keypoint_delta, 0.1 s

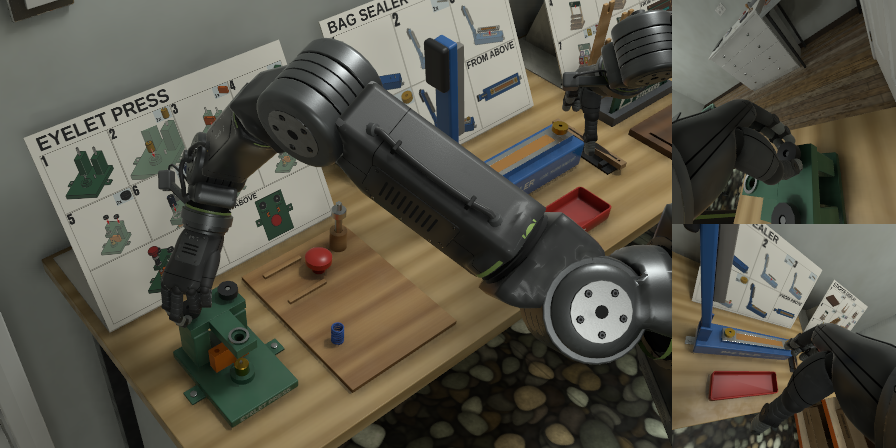R 339 660 909, 0 100 0, -5 0 100, 81, tips 13 -10 103, 18 89 104, 3 89 105, -11 90 102, -24 88 86. L -186 827 725, 0 100 0, 36 0 93, 18, tips 14 -23 104, 20 -53 105, 5 -55 105, -9 -34 53, -18 -33 48. Base. Camera 939, 1 68 73, 100 -1 0

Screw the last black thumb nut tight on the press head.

R500500500 L501500500502500481498500517t501480493i498512496m500512496r500500498l500500498 B500500500
